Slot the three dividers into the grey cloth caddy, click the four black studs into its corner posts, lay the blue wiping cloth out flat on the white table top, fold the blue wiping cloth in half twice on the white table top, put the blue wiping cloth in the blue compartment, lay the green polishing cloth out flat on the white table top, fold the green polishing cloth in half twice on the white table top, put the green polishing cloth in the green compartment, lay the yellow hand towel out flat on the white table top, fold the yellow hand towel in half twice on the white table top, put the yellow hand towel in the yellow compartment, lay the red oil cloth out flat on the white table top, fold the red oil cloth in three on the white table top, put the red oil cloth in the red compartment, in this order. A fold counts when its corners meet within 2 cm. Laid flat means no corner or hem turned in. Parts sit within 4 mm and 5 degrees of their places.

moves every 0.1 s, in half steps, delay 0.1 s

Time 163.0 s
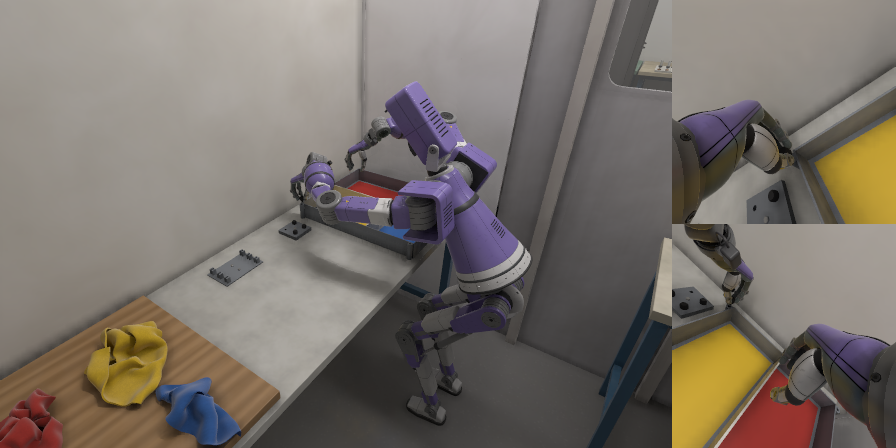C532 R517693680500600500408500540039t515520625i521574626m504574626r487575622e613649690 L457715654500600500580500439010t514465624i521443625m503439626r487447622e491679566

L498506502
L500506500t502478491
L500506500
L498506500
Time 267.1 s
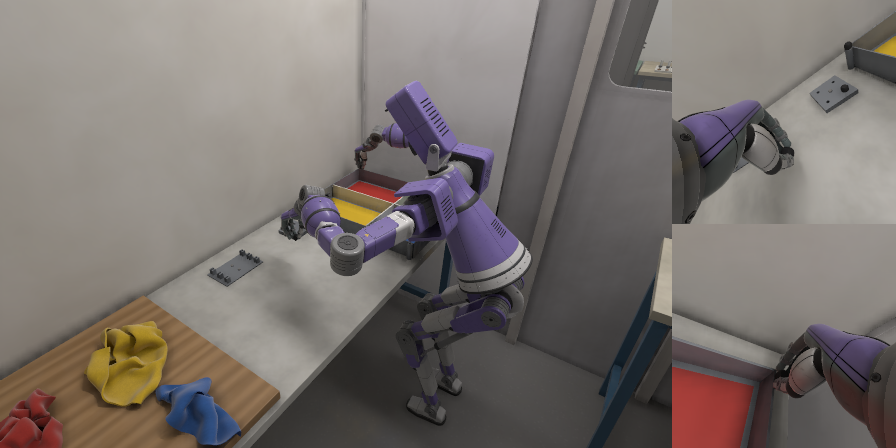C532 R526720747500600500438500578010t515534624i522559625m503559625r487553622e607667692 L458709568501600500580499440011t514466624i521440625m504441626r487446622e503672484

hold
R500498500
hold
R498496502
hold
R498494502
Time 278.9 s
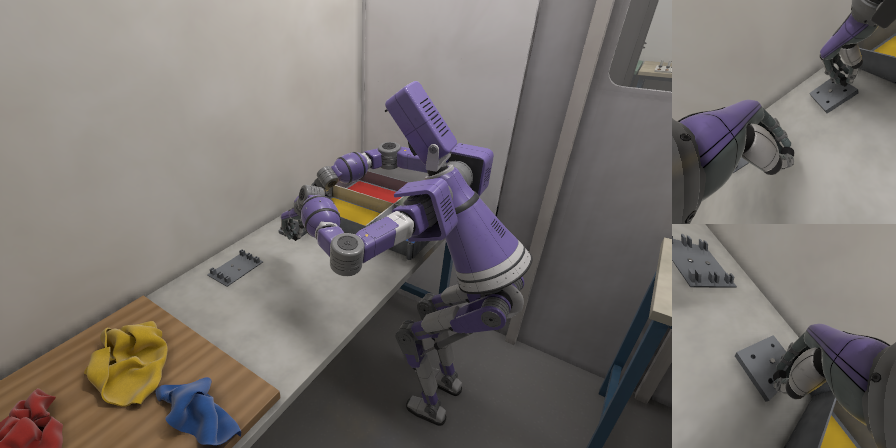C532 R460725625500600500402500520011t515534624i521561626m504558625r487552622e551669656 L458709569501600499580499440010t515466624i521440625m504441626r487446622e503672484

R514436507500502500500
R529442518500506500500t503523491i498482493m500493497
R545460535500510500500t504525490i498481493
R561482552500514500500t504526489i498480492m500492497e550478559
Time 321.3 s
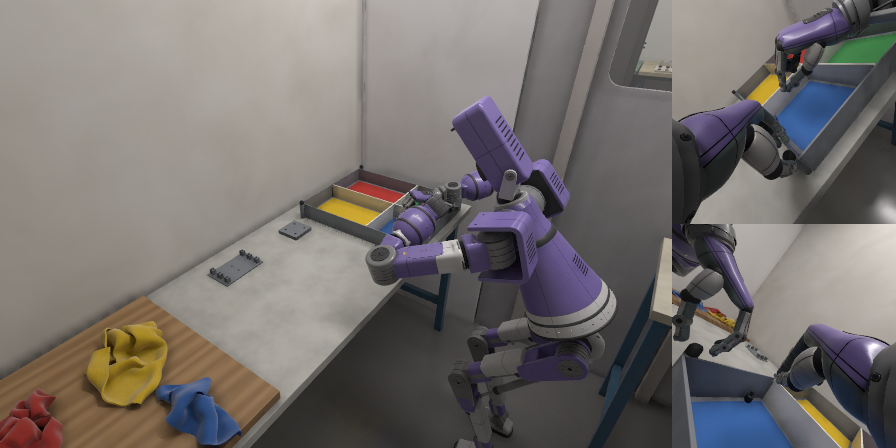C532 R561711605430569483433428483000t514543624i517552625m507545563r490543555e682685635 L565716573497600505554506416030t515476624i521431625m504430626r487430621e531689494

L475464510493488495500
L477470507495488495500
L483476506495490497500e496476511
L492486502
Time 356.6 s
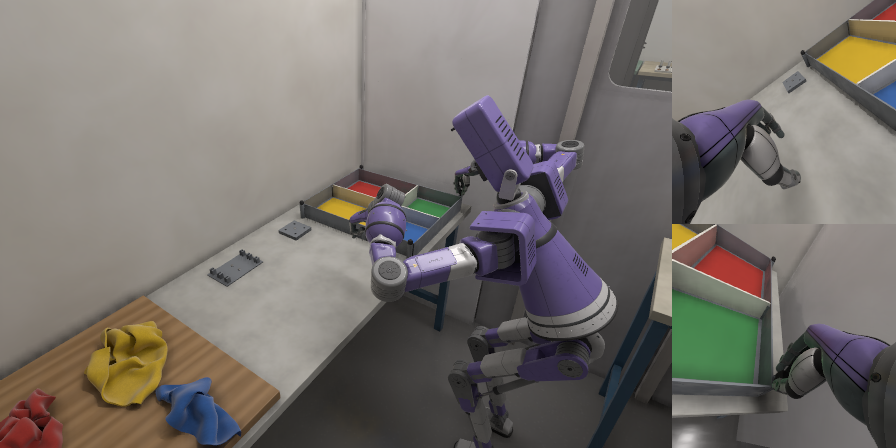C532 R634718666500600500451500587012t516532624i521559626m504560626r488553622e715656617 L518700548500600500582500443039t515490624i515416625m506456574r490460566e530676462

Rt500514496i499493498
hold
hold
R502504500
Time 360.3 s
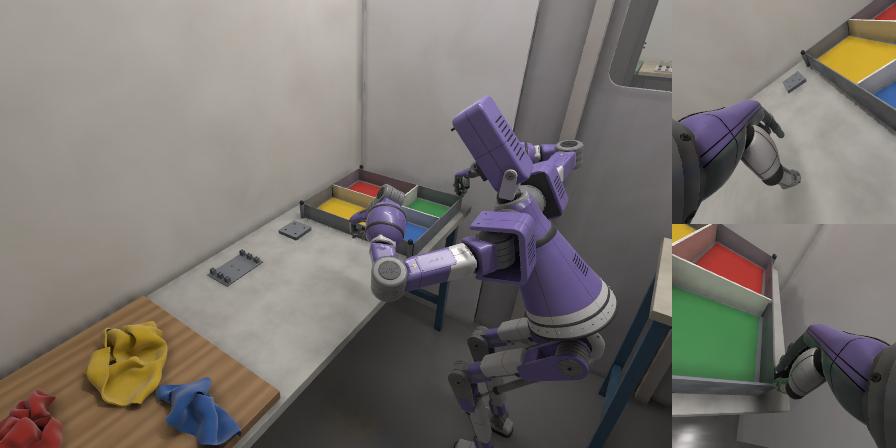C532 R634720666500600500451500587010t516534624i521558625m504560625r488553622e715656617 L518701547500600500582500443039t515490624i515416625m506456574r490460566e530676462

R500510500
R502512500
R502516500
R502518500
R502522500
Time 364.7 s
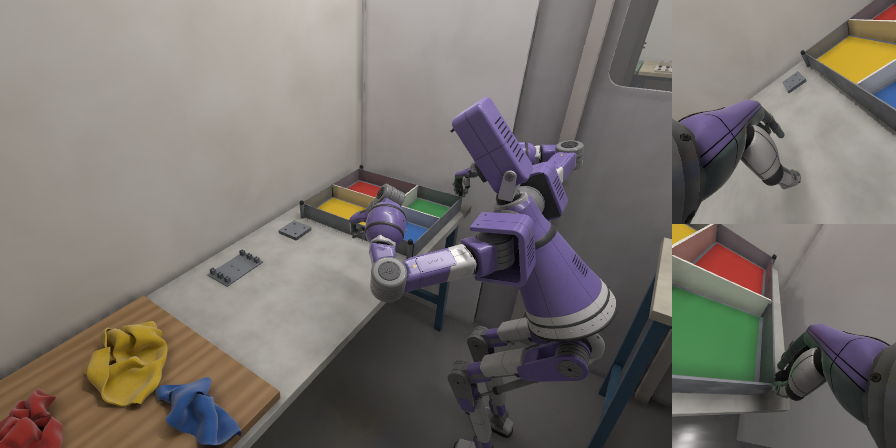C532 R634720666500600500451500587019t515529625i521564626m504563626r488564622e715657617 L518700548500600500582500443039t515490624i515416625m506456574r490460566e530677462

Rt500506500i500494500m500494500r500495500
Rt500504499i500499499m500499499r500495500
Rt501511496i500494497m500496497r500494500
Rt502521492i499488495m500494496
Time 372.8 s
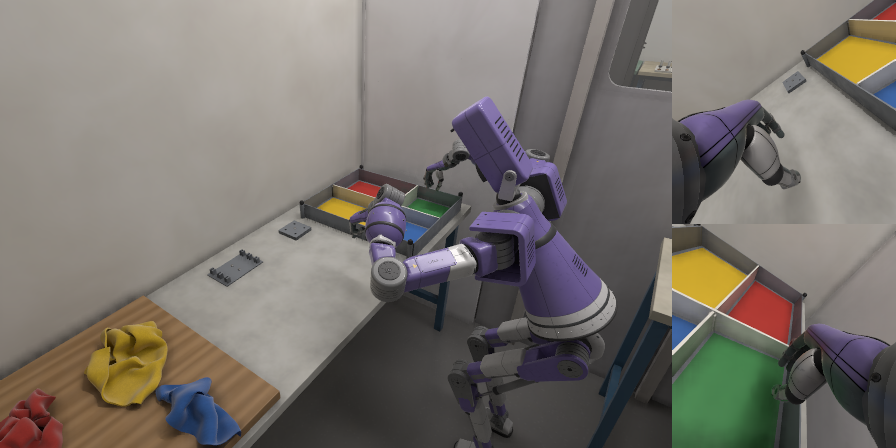C532 R600711666500600499432501573030t515524624i522569625m504570625r488570622e692671633 L518700548500600500582500443039t515490624i515416625m506456574r490460566e530677462

R414510501500486502500
R415508507500486500500
R415512505500486500500
R418518502502486502500t500501500i499499500m500498500r500499500
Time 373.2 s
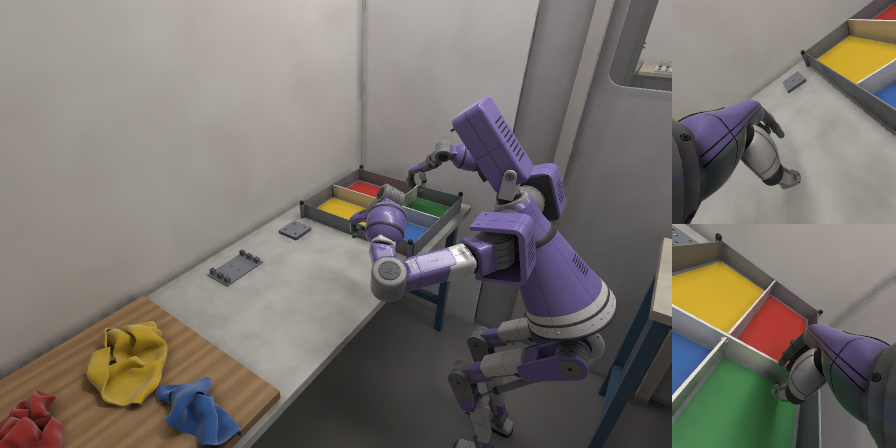C532 R581713666501600499424501565030t515524624i522569625m504570625r488570622e675678638 L518701548500600500582500443039t515490624i515416625m506456574r490460566e530676462

R437524502502488502500t501504500m500499500
R462528502t500501500r500498500
R480530500500498502500t500503500i500499500
R494530499t501509498i500495499m500497499r500498500
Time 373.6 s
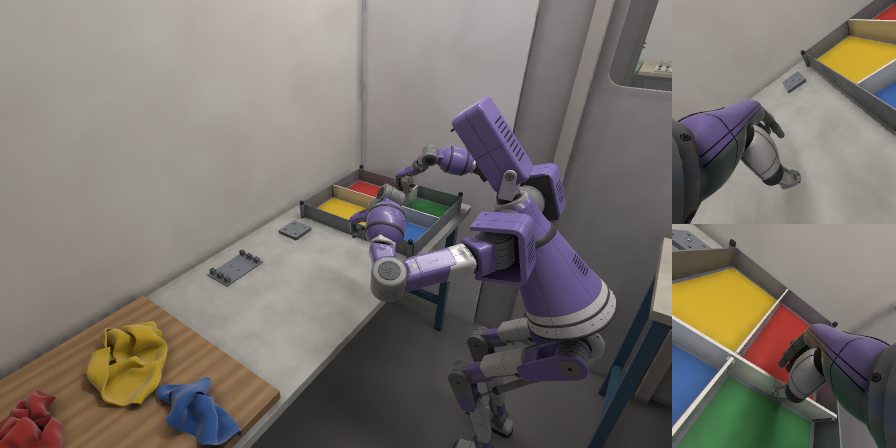C532 R569718667500600500420500560027t515527624i521569625m504569625r488568622e662682639 L518701548500600500582500443039t515490624i515416625m506456574r490460566e530676462

R498532498t500499500i501500500m500500501e502504500
R498528500t500506499i500497500m500498500
R500522500t499497501i500501501r500499500
R500520500t500502500i500499500
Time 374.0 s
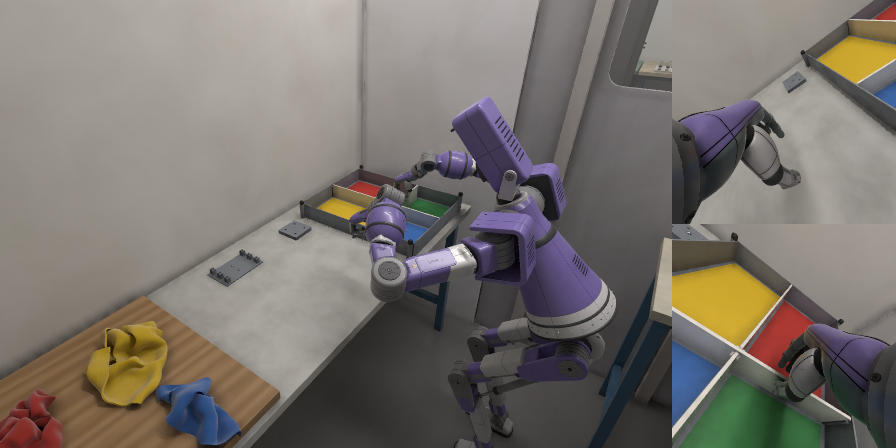C532 R568725666500600500420500560021t515531623i521566625m504567625r488567622e662684639 L518701548500600500582500443039t515490624i515416625m506456574r490460566e530677462

R500510500t501510497i500494498m500496499
Rt500500501i500499500m499500500
Rt500504499i500497500m500499500
Rt499492502i500503501m500501501
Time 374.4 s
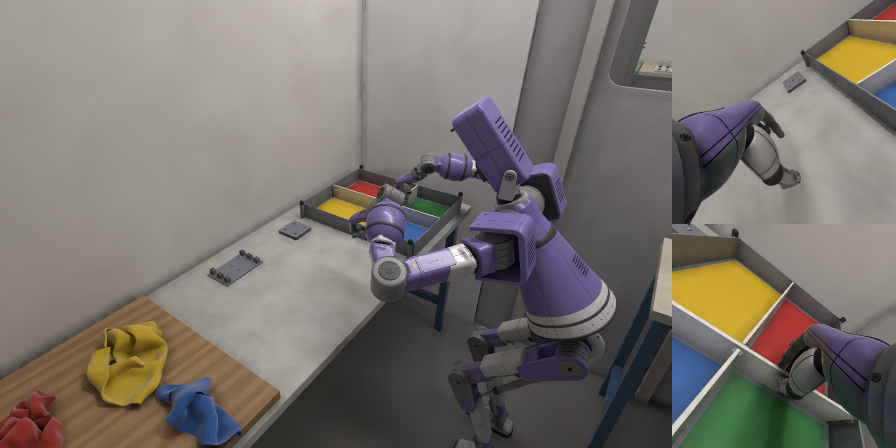C532 R568727666500600500420500560015t515534623i521563624m504565624r488566622e662685639 L518700548500600500582500443039t515490624i515416625m506456574r490460566e530677462

Rt500498501i500500501m500499501r500497500
Rt500500501i500497500m500496500r500495500
Rt500504500i500496500m500495500
Rt500505500i500495500m500495500r500495500
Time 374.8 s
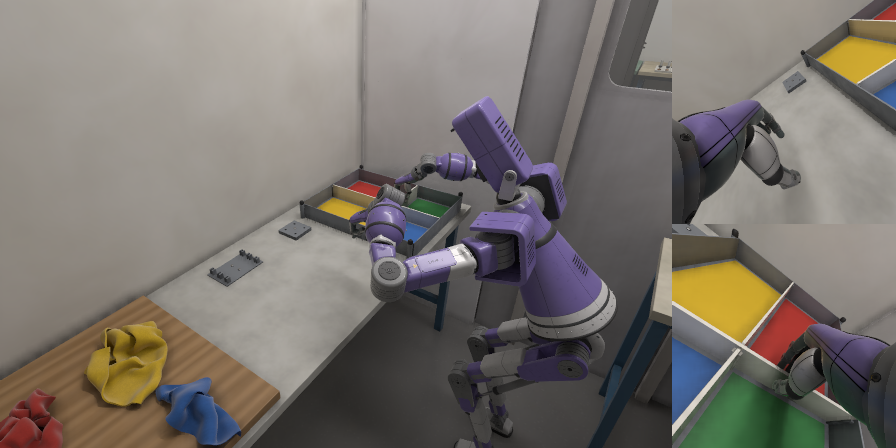C532 R568727666500600500420500560015t515532624i521562625m504563625r488562622e662685639 L518701548500600500582500443039t515490624i515416625m506456574r490460566e530677462

Rt500504500i500496500m500495500r500495500
Rt500504500i500495500m500495500r500495500
Rt499500500i500495500m500495500r500495500
Rt500499500i500495500m500495500r500495500
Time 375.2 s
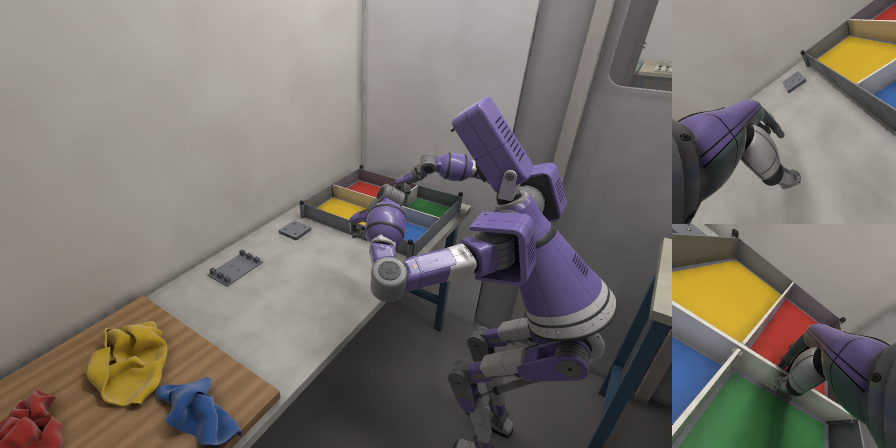C532 R568727666500600500420500560006t515536625i521557625m504557625r488557622e662685639 L518701548500600500582500443039t515490624i515416625m506456574r490460566e530677462

Ri500495500m500495500r500495500
Rt501508498i500497499m500499499
Rt502523491i499490495m500496497r500497500
Rt504535483i499484491m501493495r500495497
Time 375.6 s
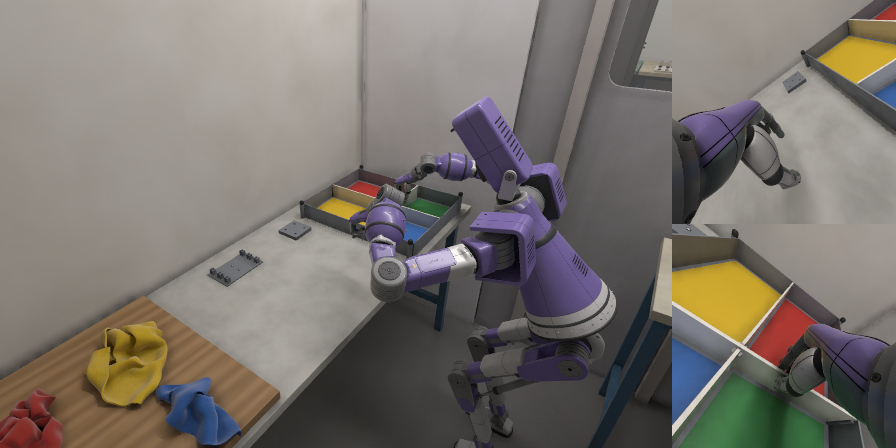C532 R568727666500600500420500560002t515536624i521553625m504553625r488552622e662685639 L518701548500600500582500443039t515490624i515416625m506456574r490460566e530677462

Rt505536481i498482490m501491495r501493496
Ri500481490m501491495r501492496
Rt505534482r501493497
Ri498482491
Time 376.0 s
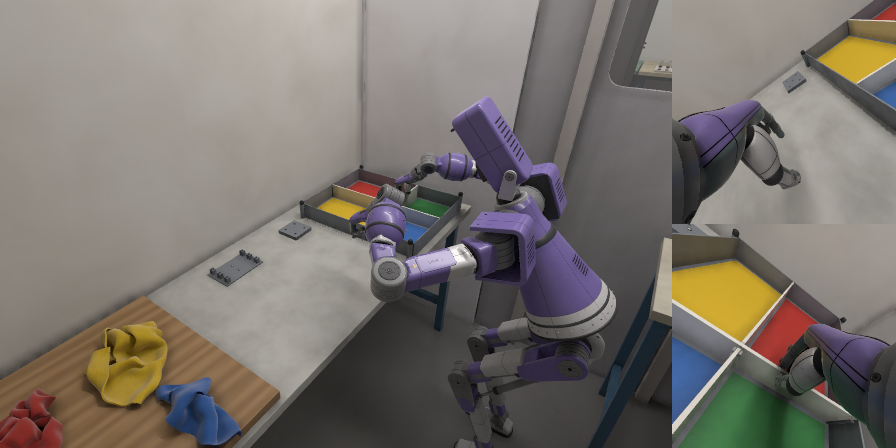C532 R568727666500600500420500560000t516538624i522552624m505553624r487552622e662685639 L518701548500600500582500443039t515490624i515416625m506456574r490460566e530677462

hold
R500500500
R500504500
R502510498
R502512498500500498500
R502516498
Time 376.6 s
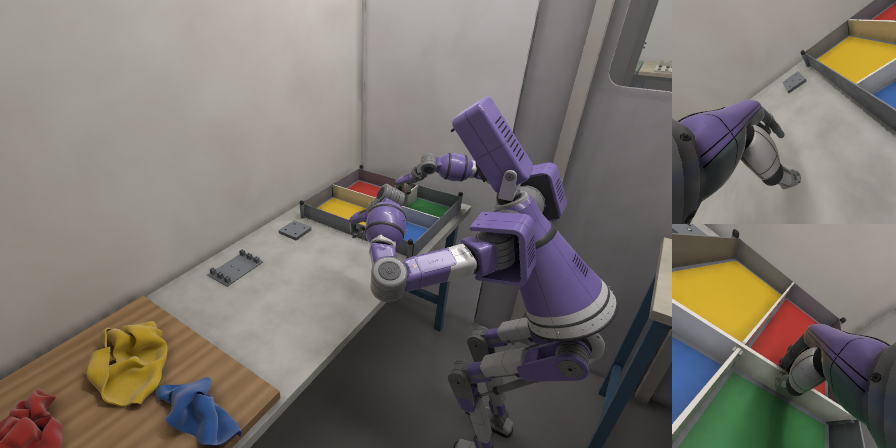C532 R568727666499600500420499560000t515538624i521552624m505553624r487552622e662685639 L518700547500600500582500443039t515490624i515416625m506456574r490460566e530677462

R502522498r502492496
R501526496
R502530498
R503536497t505535482r501495498
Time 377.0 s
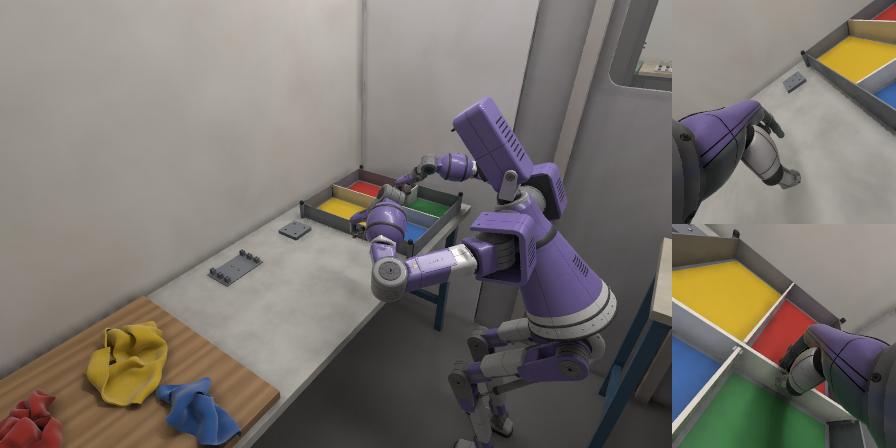C532 R568727666499600501420499559000t515539624i521552624m505553624r488552622e662685638 L518700547500600500582500443039t515490624i515416625m506456574r490460566e530677462

R503538495
R505542495 L498502502
hold
hold
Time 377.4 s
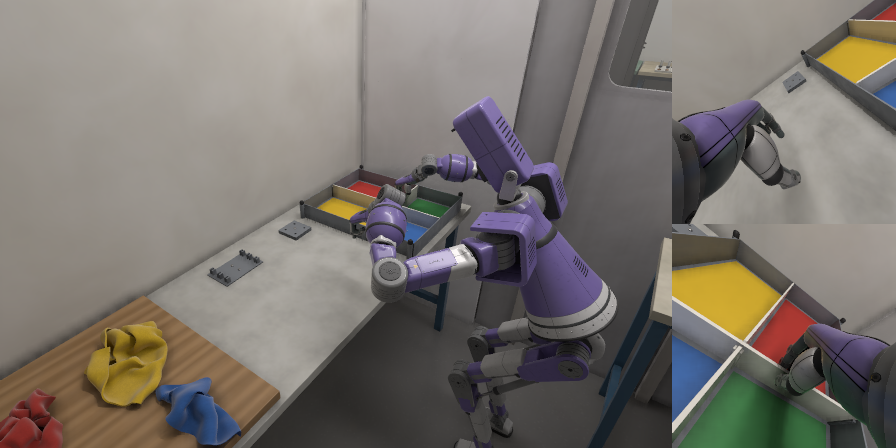C532 R569728666498600501420498559000t515539623i521552624m505553624r488553622e663685638 L518700547500600500582500443039t515490624i515416625m506456574r490460566e530677462

hold
R503534497
R503530497
R503524497
R503516497
R502510498
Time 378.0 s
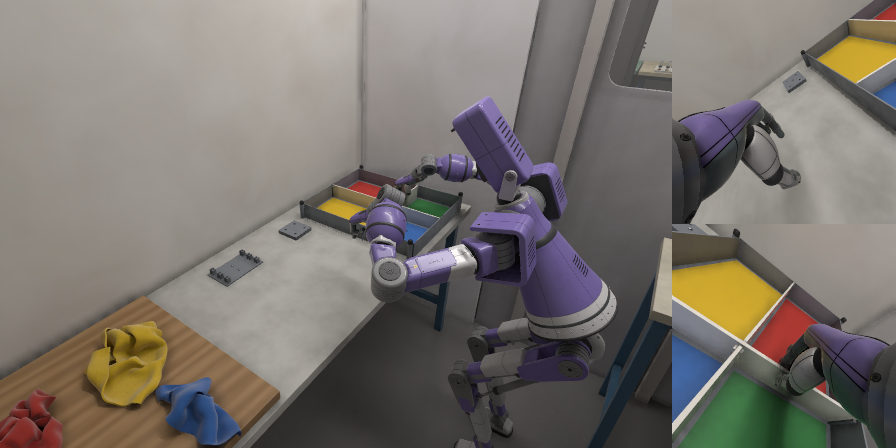C532 R569728666499600501420499559000t515539623i521552625m505553624r488553622e663685638 L518701547500600500582500443039t515490624i515416625m506456574r490460566e530677462

R500504500
R498500500
R498498500
hold
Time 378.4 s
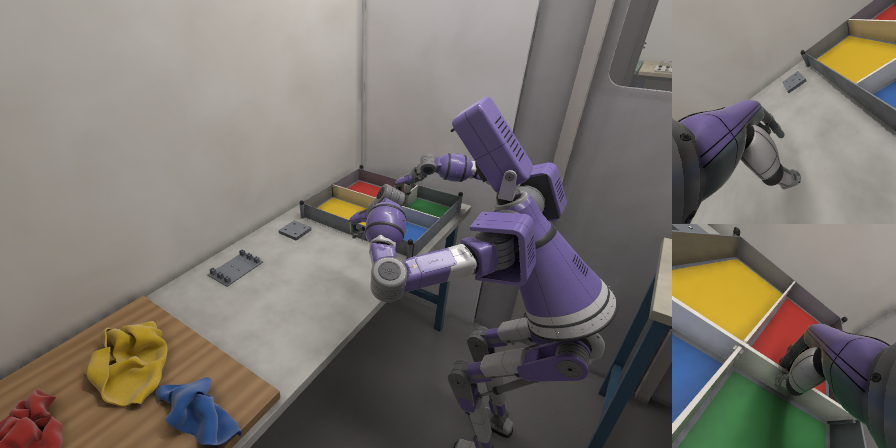C532 R568727666500600500420500559000t515539624i521552625m505553624r488553622e662685638 L518701547500600500582500443039t515490624i515416625m506456574r490460566e530677462

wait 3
R498498500
hold
hold
R500498500
R500496498
R500494498
hold
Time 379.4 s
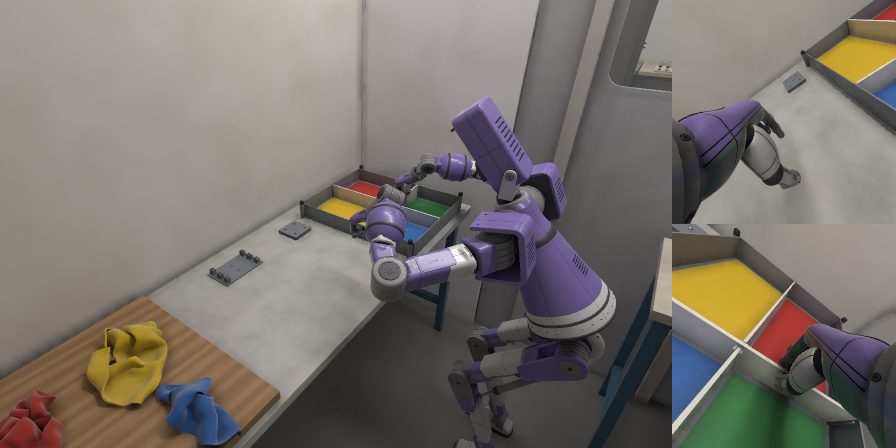C532 R568727666500600500420500559000t515539624i521552625m505553624r488553622e662685638 L518701547500600500582500443039t515490624i515416625m506456574r490460566e530677462

R500496498
hold
hold
hold
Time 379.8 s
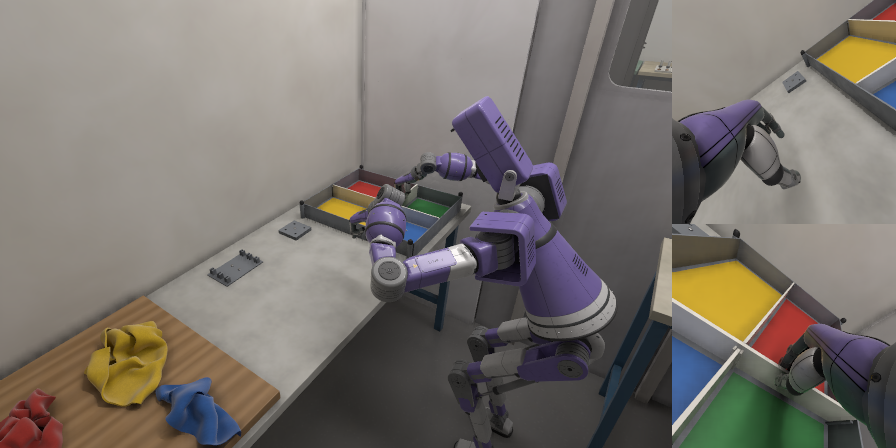C532 R568726666500600500420500559000t515539624i521552625m505553624r488553622e662685639 L518701548500600500582500443039t515490624i515416625m506456574r490460566e530677462

R500504500
R500508500
R500510500
R500510500
R500504500
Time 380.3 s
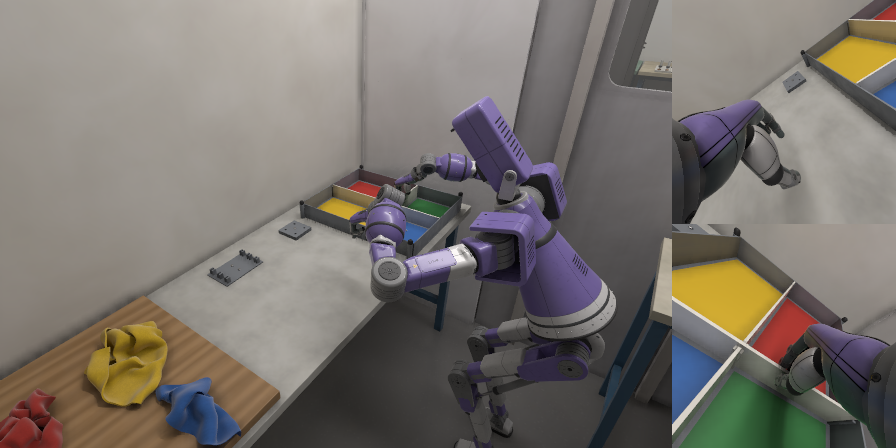C532 R568727666500600500419500559000t515539624i521552625m505553624r488553622e662685638 L518701547500600500582500443039t515490624i515416625m506456574r490460566e530677462

R498500500
hold
hold
R500500498
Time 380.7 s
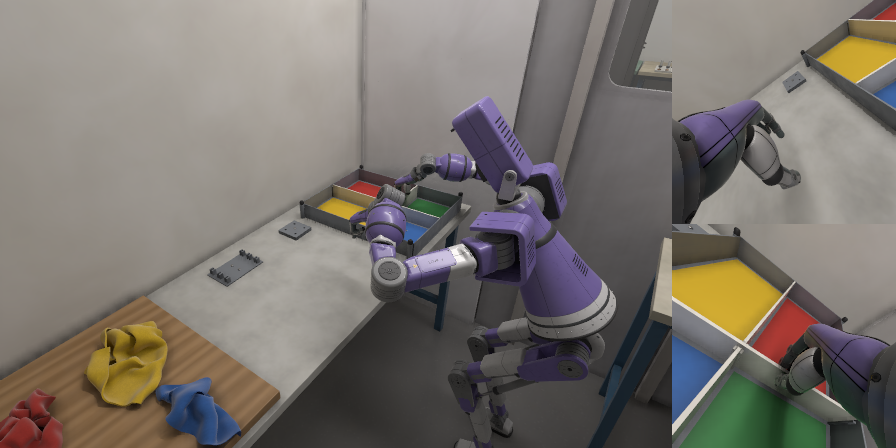C532 R568727666500600500420500559000t515539624i521552625m505553624r488553622e662685638 L518701547500600500582500443039t515490624i515416625m506456574r490460566e530677462

hold
Rt503527488i498486494m500493497r500495498
Rt501510497i499495498m500497499r500498499
Rt500499500i501500500m500501500r500501500
Ri502501500m500501500
Rt501499500i501502500m500502500r500502500
Rt501499500i500502500m500503500r500503500
Rt501495500i500507500m500506500r500507500
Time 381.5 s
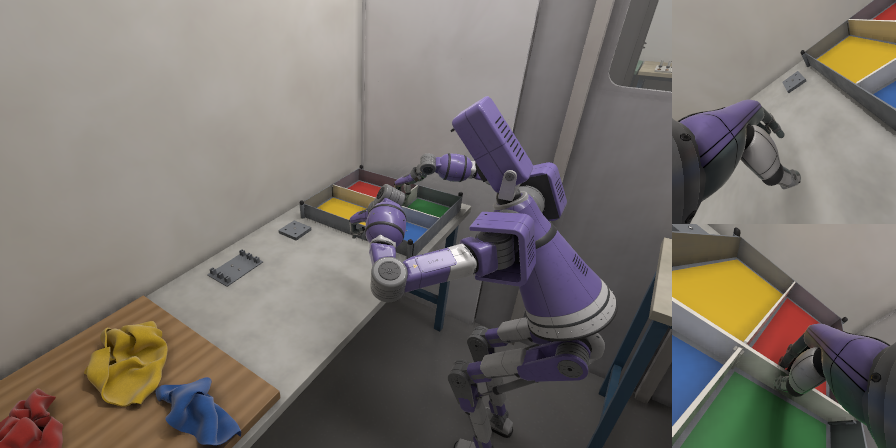C532 R568727666500600500420500559004t515536624i522554625m505555625r488554622e662685638 L518701547500600500582500443039t515490624i515416625m506456574r490460566e530677462

Rt500489499i500512500m500512500r500511499
Rt500489500i499512500m500511501r500508499
Rr500509500
Rm499504500
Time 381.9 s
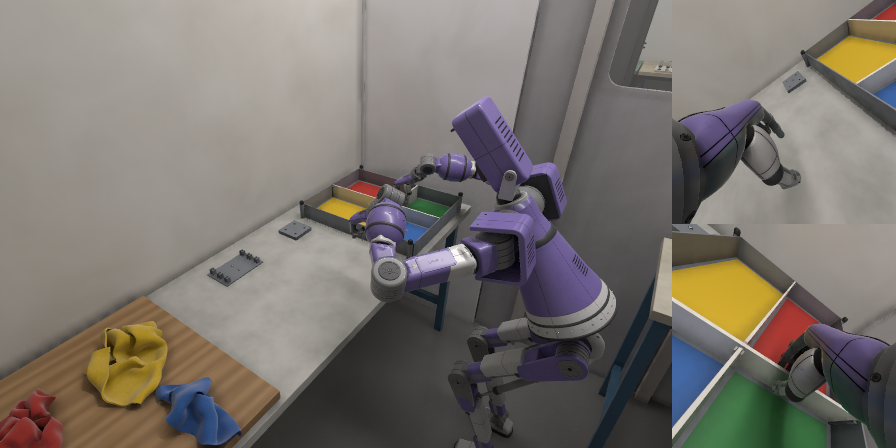C532 R568727666500600500420500560023t515527624i522565625m505566625r488564621e662685638 L518701547500600500582500443039t515490624i515416625m506456574r490460566e530677462

Rt500499500i500502500m499502500
hold
hold
hold
R500490502
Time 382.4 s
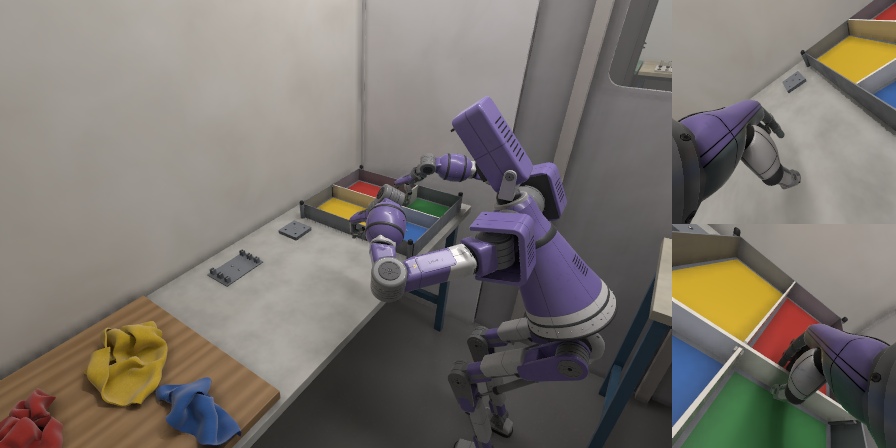C532 R568727666500600500420500560030t515524624i521569625m504569625r488570622e662685638 L518701547500600500582500443039t515490624i515416625m506456574r490460566e530677462

R500478502
R500466502
R500460500m500501500r500501500
R501456494
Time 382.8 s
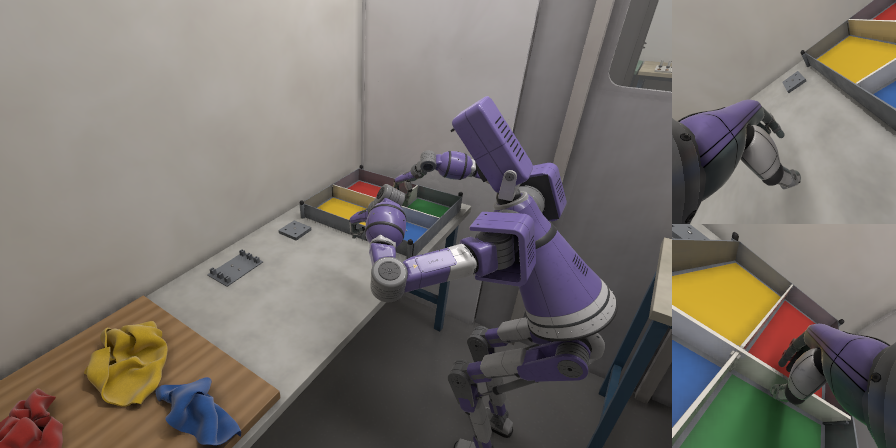C532 R568723666500600500420500560030t515524624i521570625m504569625r488570622e661684639 L518701547500600500582500443039t515490624i515416625m506456574r490460566e530677462

R500456484t500497500i500503500m500503500r500504500
R501458459t500495500i500505500m500504500r500504500e505480503
R502462434500498500500t500497500i500503500m500503500r500503500
R503462420500496500500t500494500i500506500m500506500r500506500
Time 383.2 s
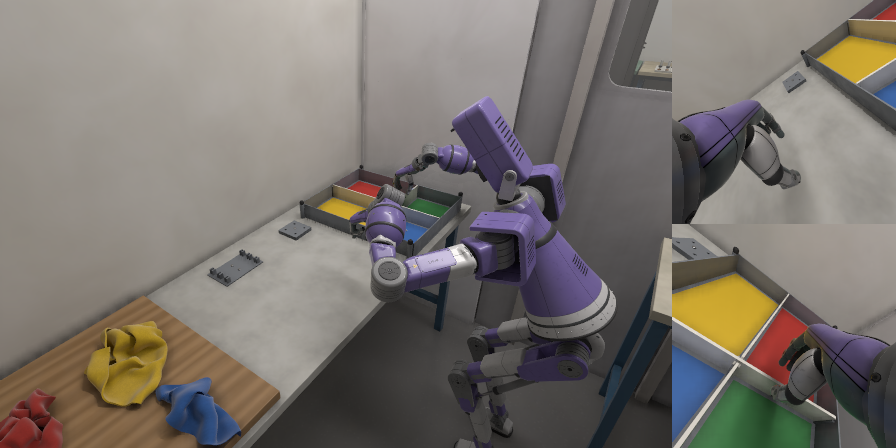C532 R568714662500600500420500560035t515522624i521572625m504572625r488573622e661681639 L518701548500600500582500443039t515490624i515416625m506456574r490460566e530677462

R504464417t500497500i500503500m500503500r500503500
R501464420t500492500i500507500m500507500r500507500
R499464422498498500500t500497500i500502500m500502500r500502500
R500470434t500493500i500506500m500506500r500506500
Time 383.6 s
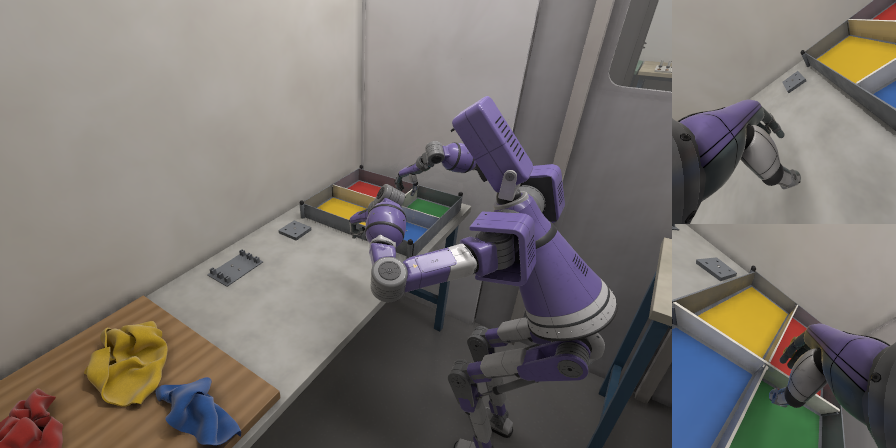C532 R569705644500600501419499558046t515517624i521577625m504578625r487578622e661678640 L518701547500600500582500443039t515490624i515416625m506456574r490460566e530676462

R502480454500498498500i500505500m500505500r500505500
R501490477
R501498494
hold
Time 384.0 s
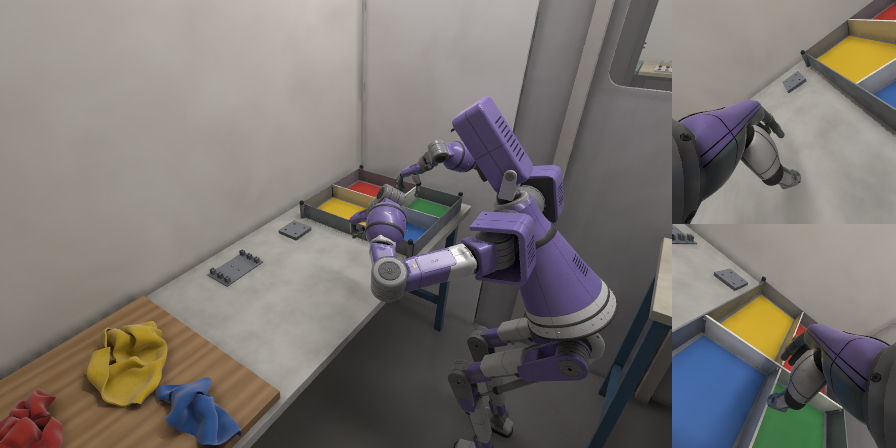C532 R569701634500600501418500557059t515510624i521584625m504584625r487584622e658677640 L518701547500600500582500443039t515490624i515416625m506456574r490460566e530676462

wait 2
Lt500503500i501496500m500500504r500500501
Lt500509501i502489501m499495523r500502513
Lt500516500i504483500m498472544r498490539
Lt500518499i505484499m497449544r497453554
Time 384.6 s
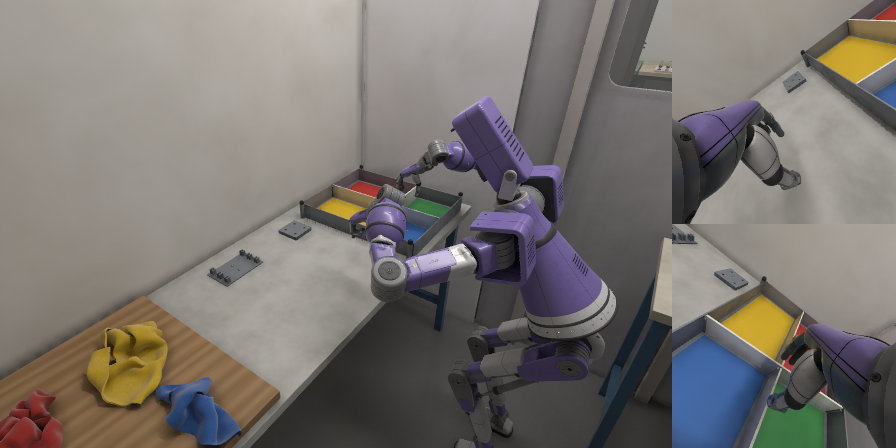C532 R569701634500600500418500557059t515510624i521584625m504584625r487585622e658677640 L518701547500600500582500443045t515494625i516411626m507457582r490461569e530676462

Lt500513498i504490498m498449526r496436540
Lm501463508r499451517
Lm501482500r501477500
Lr501489498
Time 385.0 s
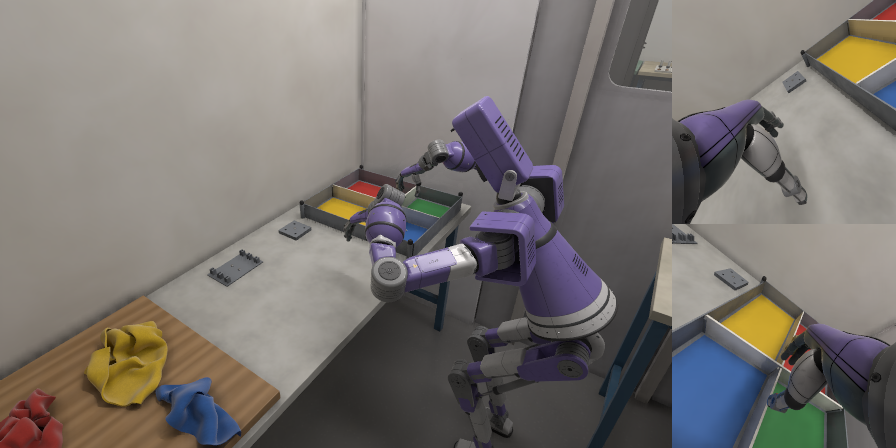C532 R569701634500600500418500557059t515510624i521584625m504584625r487585622e658677640 L518701547500600500582500443096t515512623i521395624m503402626r487404623e530676462

hold
B500501500
B500503500
B500505500
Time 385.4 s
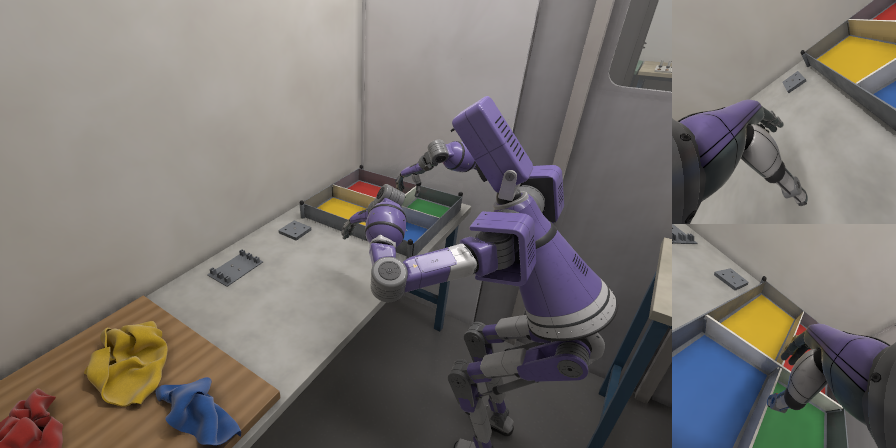C532 R569701634500600500418500557059t515510624i521584625m504584625r487585622e658677640 L518701547500600500582500443096t515512623i521394624m504394625r488394622e530676462

B500507500
B500509500
B500511499
B500513499
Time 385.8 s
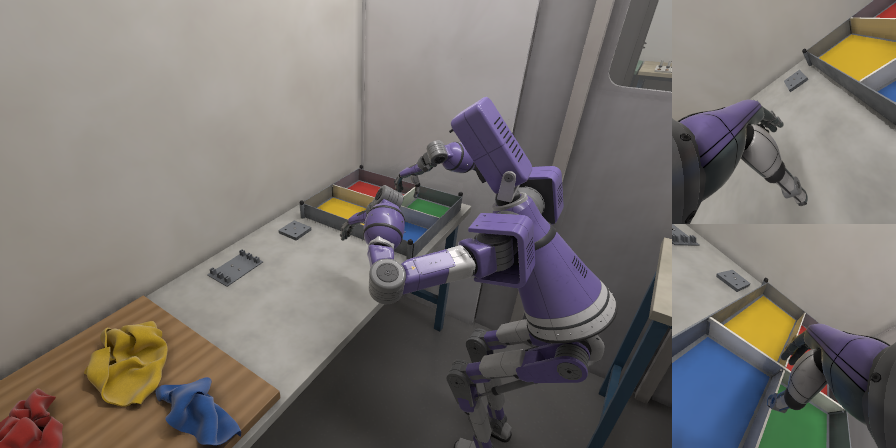C532 R568701631500600500418500557059t515510624i521584625m504584625r487585622e656677637 L517701545500600500582500443096t515512623i521394624m504394625r488394622e529676459

B500515500
B500517500
B500519499
B499520499
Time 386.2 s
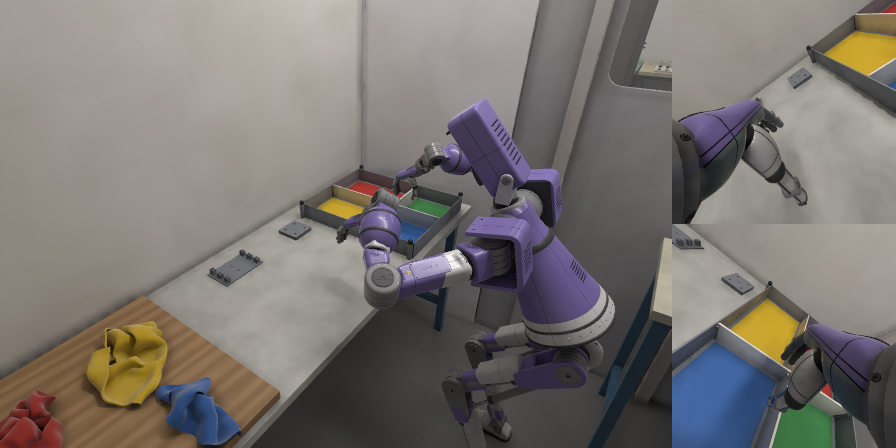C532 R564701626500600500418500557059t515510624i521584625m504584625r487585622e653677632 L513701540500600500582500443096t515512623i521394624m504394625r488394622e525676454

B499522499
B500524499
B500526499
B500528500
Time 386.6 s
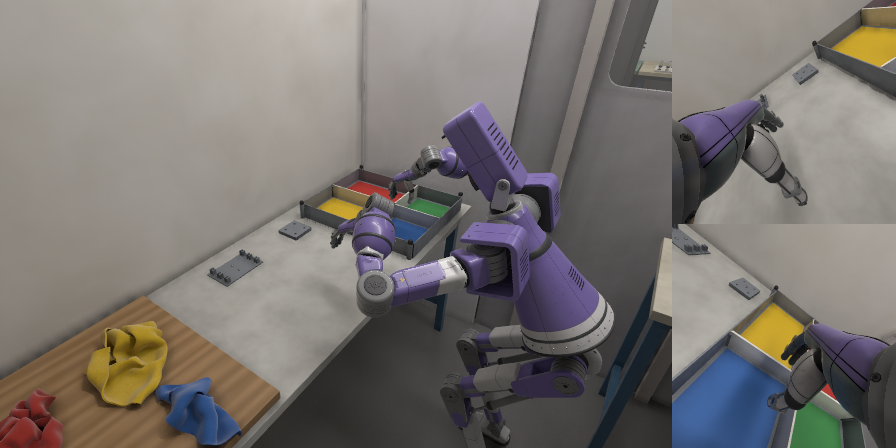C532 R559701618500600500418500558059t515510624i521584625m504584625r487585622e648677624 L508700532500600500582500443096t515512623i521394624m504394625r488394622e519676447

B499529500
B499530499
B499531498
B500533499
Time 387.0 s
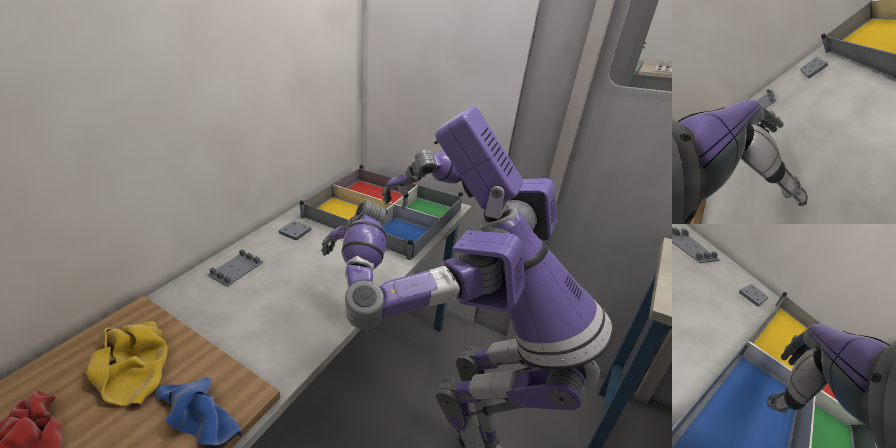C532 R552701608500600500418500558059t515510624i521584625m504584625r487585622e641677614 L501701522500600500582500443096t515512623i521394624m504394625r488394622e512676437

B500534499
B500535499
B499536499
B499537499
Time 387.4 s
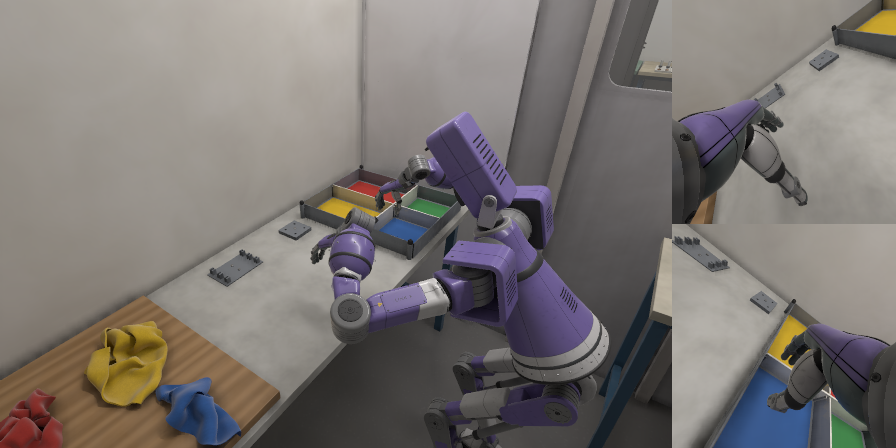C532 R544701596500600500419500558059t515510624i521584625m504584625r487585622e633677602 L492701511500600500582500442096t515512623i521394624m504394625r488394622e504676425

B499537499
B500538499
B500539499
B499540498
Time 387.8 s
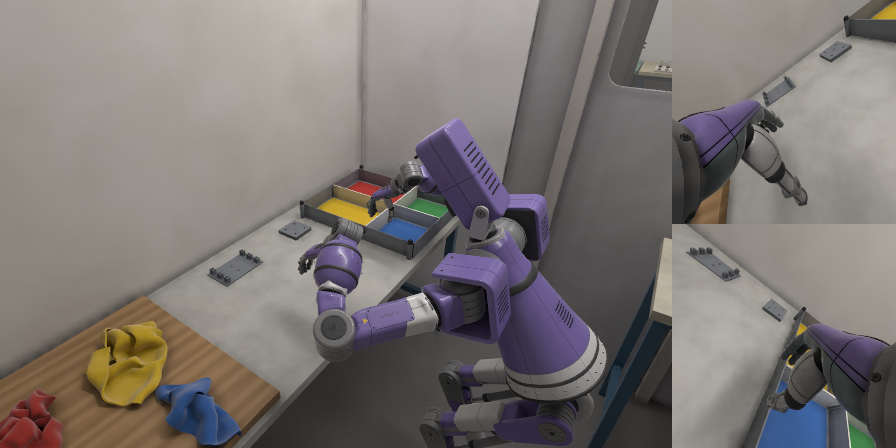C532 R535701583500600500419500558059t515510624i521584625m504584625r487585622e624677588 L483701498500600500581500442096t515512623i521394624m504394625r488394622e494676412

B499540498
B499540499
B500539499
B500540499
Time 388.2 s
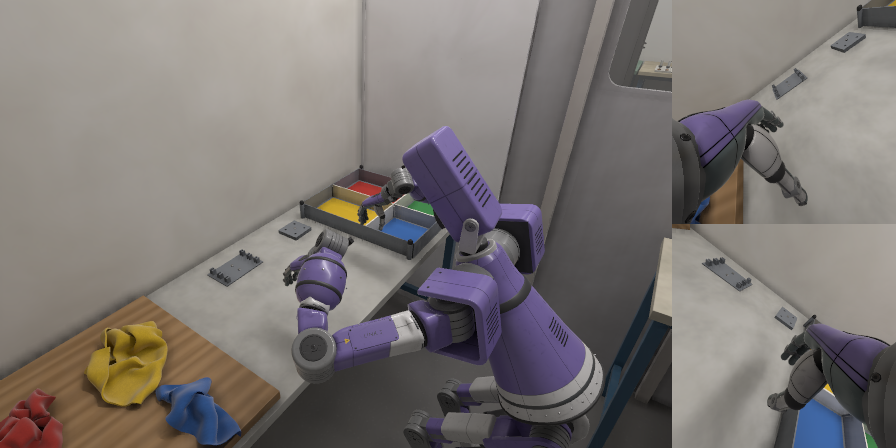C532 R526701569500600500419500559059t515510624i521584625m504584625r487585622e615677573 L473701484500600500581500442096t515512623i521394624m504394625r488394622e484676398

B499540499
B499540499
B499540498
B500540498
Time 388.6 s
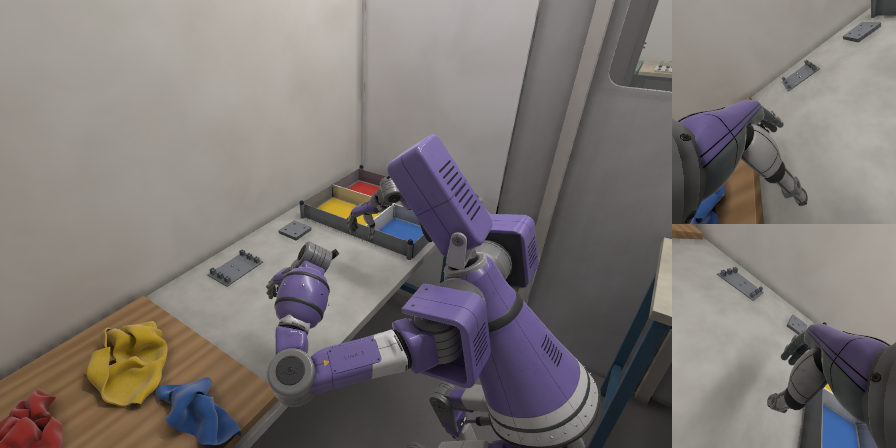C532 R516701555500600500419500559059t515510624i521584625m504584625r487585622e605677559 L463701470500600500581500441096t515512623i521394624m504394625r488394622e474676384

B500539499
B499539499
B499538499
B499538499
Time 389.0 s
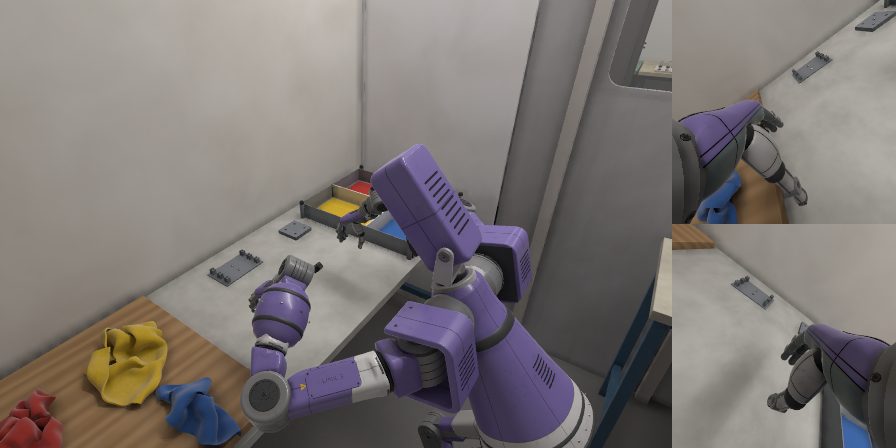C532 R506701541500600500419500559059t515510624i521584625m504584625r487585622e596677545 L453701456500600500581500441096t515512623i521394624m504394625r488394622e463676370

B500537499
B500535499
B500535499
B499533499
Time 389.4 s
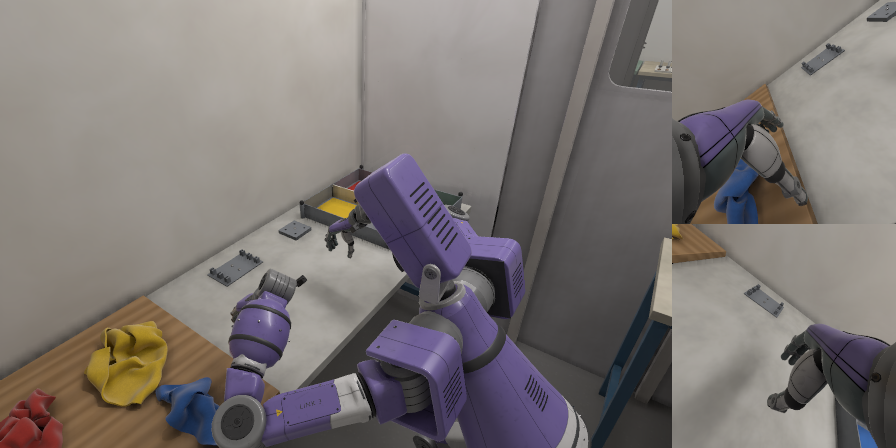C532 R497701528500600500420500559059t515510624i521584625m504584625r487585622e586677532 L444701443500600500581500441096t515512623i521394624m504394625r488394622e454676357

B499533499
B499531499
B500530499
B500528499
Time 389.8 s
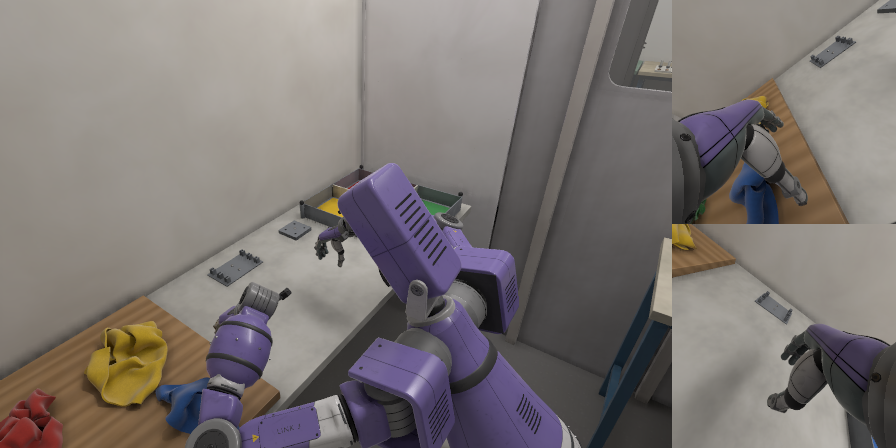C532 R490701517500600500420500560059t515510624i521584625m504584625r487585622e578677520 L436701432500600500580500440096t515512623i521394624m504394625r488394622e445676346

B500527499
B499526499
B499523499
B500522499
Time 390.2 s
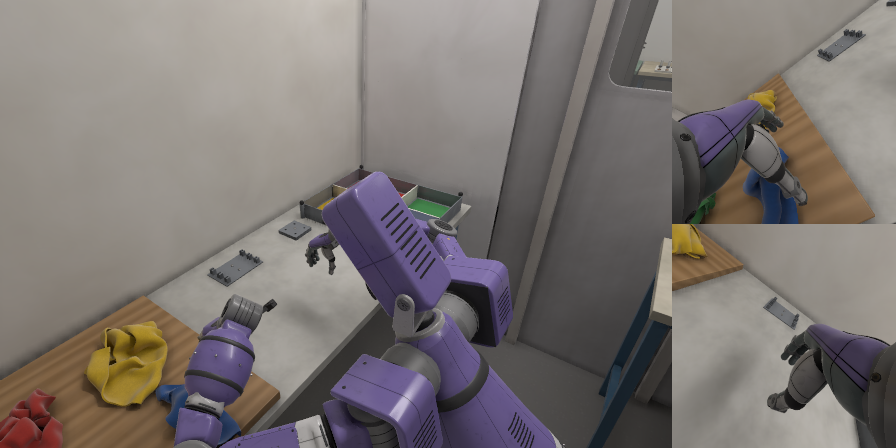C532 R483701507500600500420500560059t515510624i521584625m504584625r487585622e572677510 L429701423500600500580500440096t515512623i521394624m504394625r488394622e438676337

B500520499
B500519500
B500517500
B500514500
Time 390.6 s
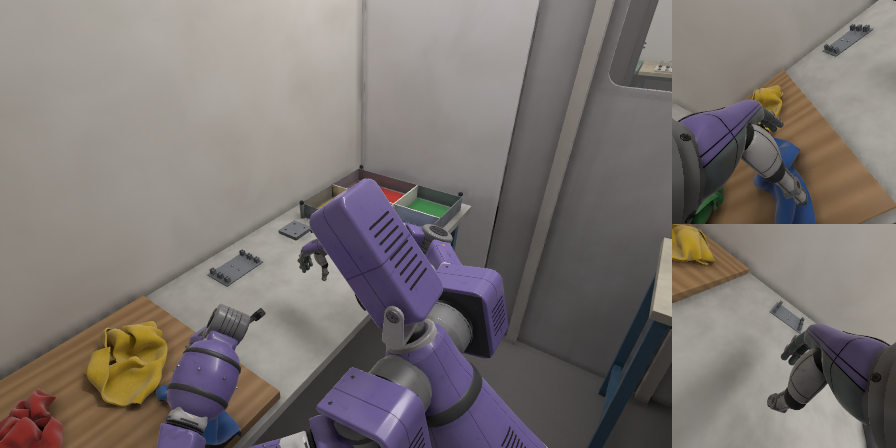C532 R478701500500600500420500560059t515510624i521584625m504584625r487585622e567677503 L423701416500600500580500440096t515512623i521394624m504394625r488394622e433676330

B500512499
B500510499
B499509500
B499507500
